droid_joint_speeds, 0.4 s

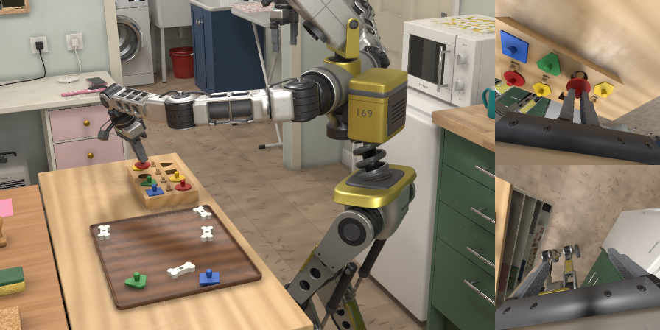R joints 125 57 -90 100 116 -115 49, 378 -278 346, 0 0 -100, 0 -100 0, 110. L joints 86 37 -87 51 -74 91 82, 557 269 98, -13 -31 -94, 92 -38 0, 12. Torso joints 369. Base. Camera -745 1698 800, 51 -78 -36, -84 -54 -3

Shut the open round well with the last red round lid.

[0.00, 0.00, 0.00, 0.00, 0.00, 0.00, 0.00, 0.00, -0.12, -0.07, 0.03, -0.22, 0.08, -0.02, -0.18, 1.00, 0.000, 0.000, 0.000, 0.000]
